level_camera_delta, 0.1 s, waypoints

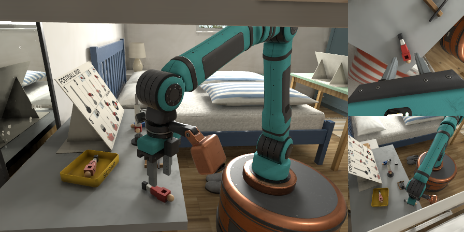R -30 349 470, -1 100 0, 59 0 81, 46. Camera 414, 1 37 93, 100 -2 0

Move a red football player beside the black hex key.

R515512493500495499500
